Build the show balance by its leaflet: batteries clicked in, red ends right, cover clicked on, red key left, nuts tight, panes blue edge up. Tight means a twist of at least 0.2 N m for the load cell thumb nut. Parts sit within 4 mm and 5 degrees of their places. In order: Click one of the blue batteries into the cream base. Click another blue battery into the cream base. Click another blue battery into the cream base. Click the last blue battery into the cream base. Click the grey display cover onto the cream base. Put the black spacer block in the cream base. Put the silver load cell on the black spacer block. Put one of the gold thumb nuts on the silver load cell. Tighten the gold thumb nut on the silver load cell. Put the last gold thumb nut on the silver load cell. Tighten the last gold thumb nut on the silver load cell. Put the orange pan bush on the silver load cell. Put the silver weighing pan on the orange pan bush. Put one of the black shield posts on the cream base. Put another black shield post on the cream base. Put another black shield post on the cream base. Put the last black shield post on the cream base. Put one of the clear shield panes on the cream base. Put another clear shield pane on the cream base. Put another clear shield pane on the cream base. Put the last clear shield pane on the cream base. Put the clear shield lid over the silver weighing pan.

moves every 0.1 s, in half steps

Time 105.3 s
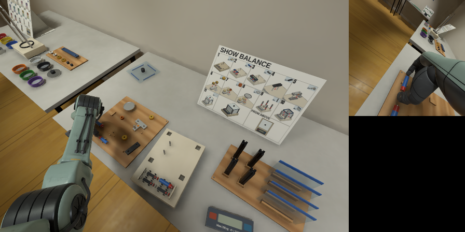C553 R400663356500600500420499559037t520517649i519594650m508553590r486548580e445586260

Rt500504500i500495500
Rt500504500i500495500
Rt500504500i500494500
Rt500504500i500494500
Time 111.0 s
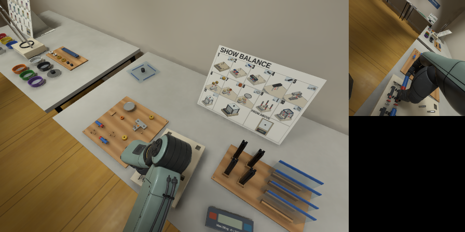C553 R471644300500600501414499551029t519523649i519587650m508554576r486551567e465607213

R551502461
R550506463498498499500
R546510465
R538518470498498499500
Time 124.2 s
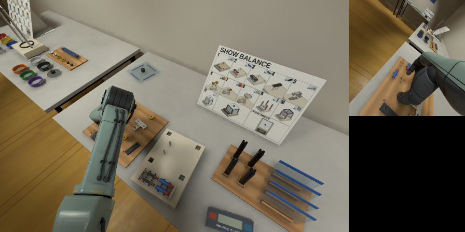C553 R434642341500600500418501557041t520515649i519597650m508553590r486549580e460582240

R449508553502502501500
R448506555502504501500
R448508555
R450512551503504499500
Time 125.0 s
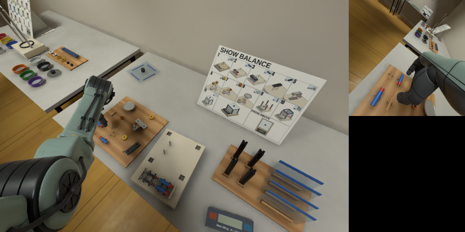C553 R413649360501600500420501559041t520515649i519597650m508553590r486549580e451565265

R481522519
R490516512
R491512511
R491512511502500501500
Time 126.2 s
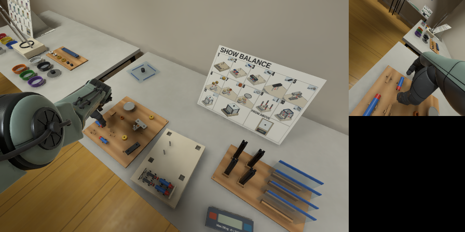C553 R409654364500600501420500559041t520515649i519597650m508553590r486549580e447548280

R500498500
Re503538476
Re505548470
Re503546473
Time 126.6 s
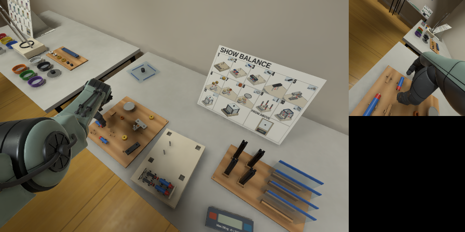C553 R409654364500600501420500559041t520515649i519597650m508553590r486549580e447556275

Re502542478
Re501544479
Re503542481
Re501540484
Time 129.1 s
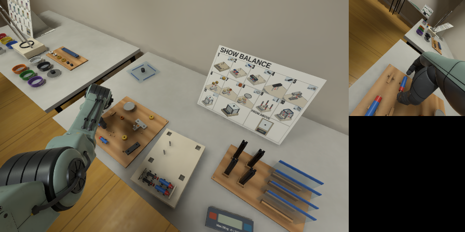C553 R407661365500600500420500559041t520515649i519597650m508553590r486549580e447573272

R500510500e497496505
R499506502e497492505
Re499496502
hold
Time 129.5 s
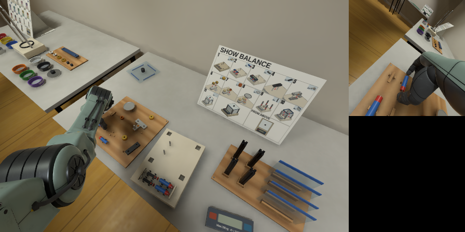C553 R407663366500600501420500559041t520515649i519597650m508553590r486549580e447572273

hold
hold
Rt500504500i500496500
Rt500505500i500495500
Rt500505500i500495500
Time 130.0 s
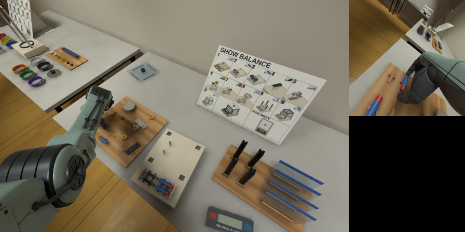C553 R407663365500600501420500559035t520519649i519593650m508553590r486549580e447572273

Rt500504500i500495500
Rt500504500i500496500
Ri500496500
Rt500504500i500496500
Rt500501500i500499500
Rt500504499i500496499m500500498r500500498
Rt501507499i501493499m500500496r500500496
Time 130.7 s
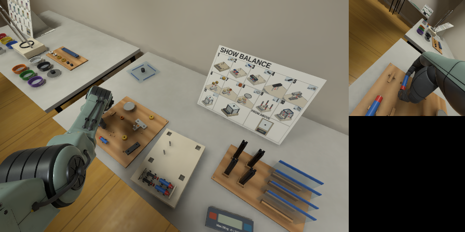C553 R407663365500600501420500559030t519522649i520590650m508552590r486549580e447572273

hold
Rt501507499i501493499m500500496r500500496
Rt500507499m500500496r500500497
Rm500500496r500500497
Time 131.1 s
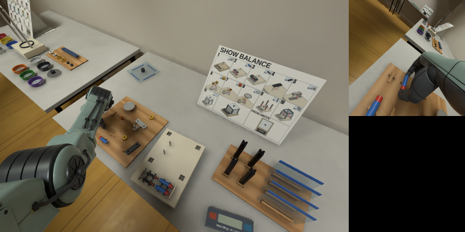C553 R407663365500600501420500559028t520523648i520589650m508553584r486549574e447572273

Rm500500496r500501497
hold
Rm500500496r500501497
hold
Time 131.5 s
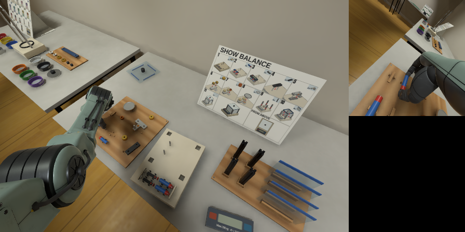C553 R407663365500600501420500559028t520523648i520589650m508553579r486550571e447572273

Rm500501497r500501497
R500498500
R500494500
R500488500m500501499r500501499
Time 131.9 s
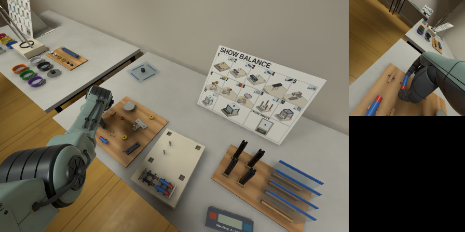C553 R407662365500600501420500559029t520523648i520589650m508554577r486551568e447572273

R501484498
R499482497
R501480498
R500478500
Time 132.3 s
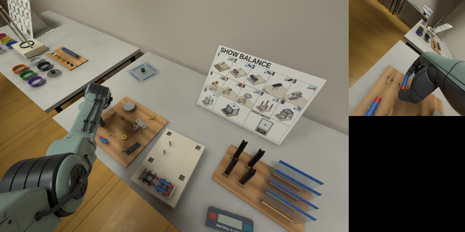C553 R407658365500600501420500559029t520523648i520589649m508554576r486552568e447575270

R500478500
R500486500
hold
hold
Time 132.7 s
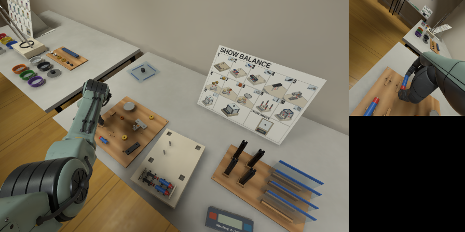C553 R407655365500600501420500559029t520523648i520589649m508554576r486552568e447576269

hold
R503492495
R508482491
R514474485
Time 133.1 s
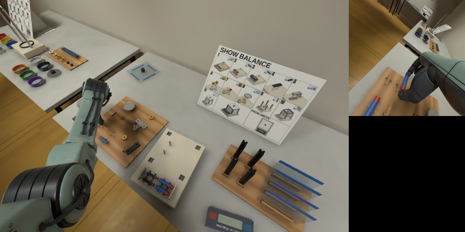C553 R408653364500600501420500559029t520523648i520589649m508554576r486552568e448578267

R519468481
R526466474
R534468469
R541480462
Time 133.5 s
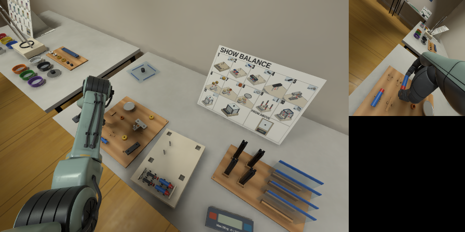C553 R415646358500600501420499559029t519523648i520588649m508554576r486552568e451585259

R546490458498498499500
R547498456498496499500
R549500457
R550500456500496500500
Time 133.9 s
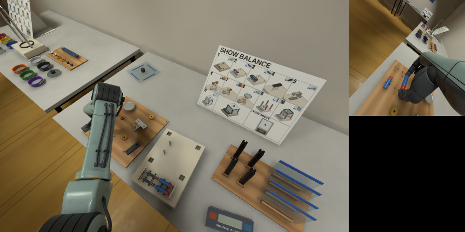C553 R426645348500600502418499558029t519523648i520588649m508554576r486552568e456592249

R550498456
R550498456497498501500
R550498456497498501500
R549500457498496499500
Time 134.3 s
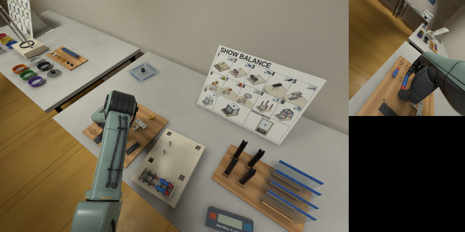C553 R436644338500600502417499556029t519523648i520588649m508554576r486552568e460597240

R547500456
R549498457498498499500
R550500456498496499500
R549500457
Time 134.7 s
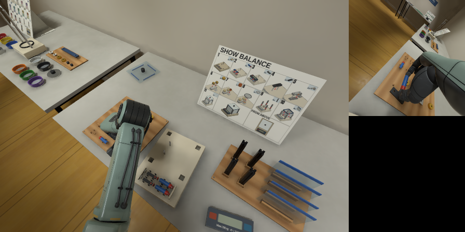C553 R447644329500600502416499554029t519523648i520588649m508554576r486552568e463600233

R549498457
R550500456497498501500
R550500456498496499500t501507499
R547500456498496499500
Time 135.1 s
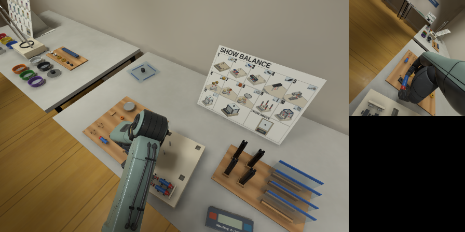C553 R458644319500600502415499553029t520523648i520588649m508554576r486552568e465602225

R547500456
R550500456498498499500
R550498456498496499500
R546504458
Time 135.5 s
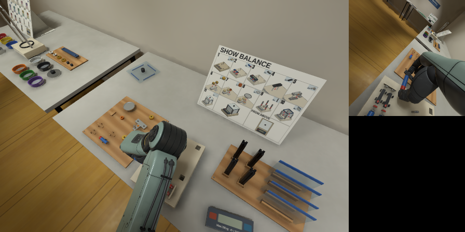C553 R469643309500600501414499551029t520523648i520589649m508554576r486552568e467603219

R543510463500498500500
R534518469
R525522476
R518522483
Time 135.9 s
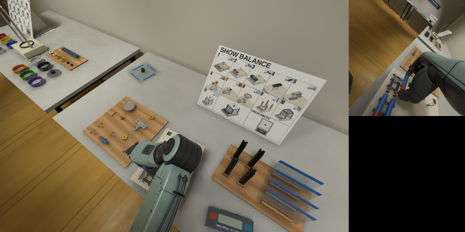C553 R475647303500600502414499550029t520523648i520589649m508554576r486552568e467604215

R511518490498500499500
R505510496
hold
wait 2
R500502500
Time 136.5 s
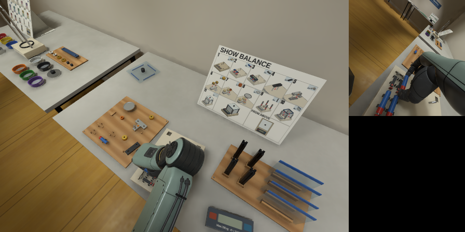C553 R477649302500600501414500550029t520523648i520589649m508554576r486552568e467604214

R500504500
R498506499
R498506499
R500506500
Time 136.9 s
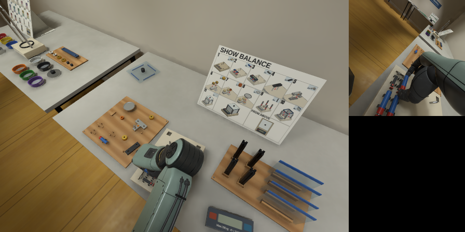C553 R477651302500600501414500550029t520523648i520589649m508554576r486552568e467604214

R500506500
R500504500
R500504500
R500506500
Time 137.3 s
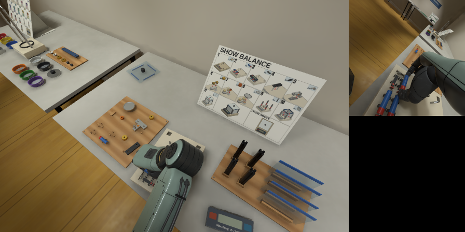C553 R477652302500600501414500550029t520524648i520589649m508554576r486552568e467604214

R501506498
R500500500
hold
R500500500
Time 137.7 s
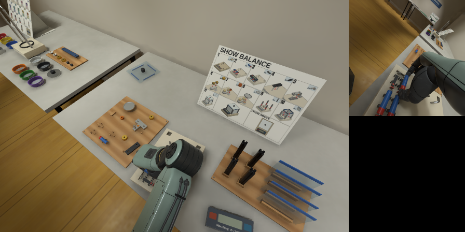C553 R477652302501600501414500550029t520524648i520589649m508554576r486552568e467604214

hold
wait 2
Rt500503500i500496500
Rt500501500i500499500
Rt500499500i500501500
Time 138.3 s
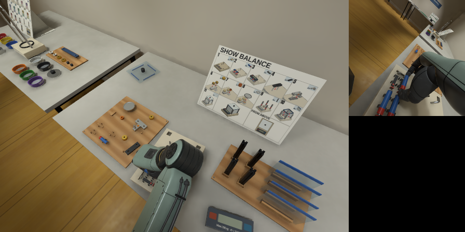C553 R477652302500600501414500550030t520524648i520590650m508554576r486552568e467604214

R501500498
Rt500498500i500501500
hold
Rt500495500i500502500
Rt500494500i500502500
Rt500493500
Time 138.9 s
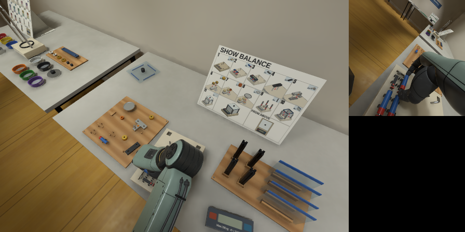C553 R477652302500600501414500550032t520523648i520593650m508554576r486552568e467604214

Ri501500500
Rt500492501i500499500
hold
Rt500491501
R501500498
R503498499t500491500
R503496499t500490500
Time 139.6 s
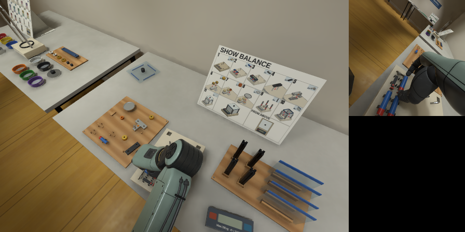C553 R476651302500600501414500550034t520521648i520593650m508554576r486552568e467604214

R503494499
R501492498
R500488500t500501500i500501500m500499505r500498504
R500486500t500505500m500498509r500497507
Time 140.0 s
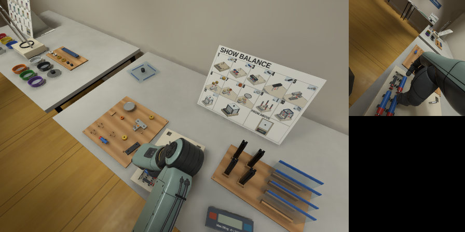C553 R477650302500600501414500550042t520513648i520593650m508554577r486551568e467604214

R500488500m500498509r500497508
R500492500i500501500m500500507r500499507
R500494500m500500505r500500505
hold
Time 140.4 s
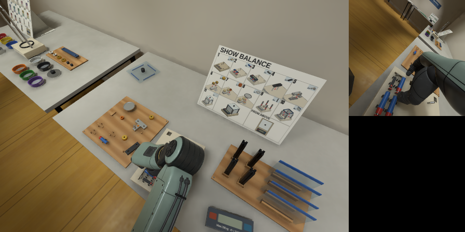C553 R477647302500600501414500550037t520517648i520594650m508552588r486548578e467604214

Rm500500502
Rr500500501
hold
Rt500503500i500497500
Rt500505500i500495500
hold
Rt500504500i500495500
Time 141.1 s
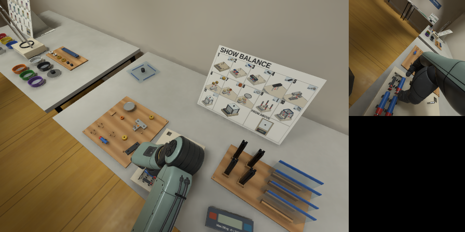C553 R477647302500600501414500550032t520521648i520591650m508553589r486548580e467604215

Rt500503500i500496500
Rt500503500i500496500
Rt500503500i500496500
Rt500503500i500496500
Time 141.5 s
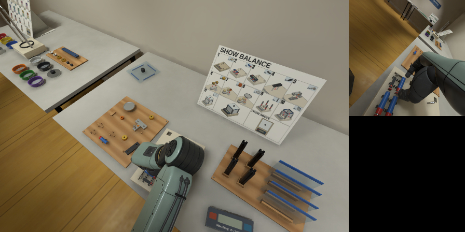C553 R477647302500600501414500550025t520525648i520586650m508552589r486548580e467604215

Rt500503500i500496500
Rt499503500i500496500
Rt499503500i500496500
Rt500503500i501496500
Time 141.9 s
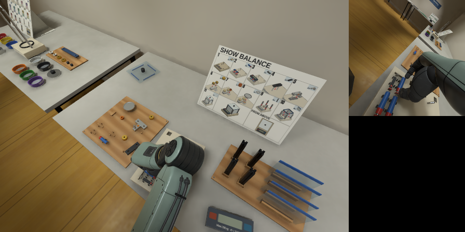C553 R477647302500600501414500550020t519528648i520582650m508552589r486548580e467604215

Rt500504500i500495500
Ri500495500
Rt500504500i500496500
Rt500504500i501495500
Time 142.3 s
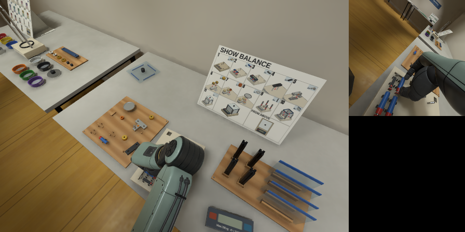C553 R477647302500600501414500550014t519532648i521576650m508553589r486548580e467604215

Rt500504500i501495500
Rt500504500i500495500
Rt500504500i500495500
Rt500504500i500495500
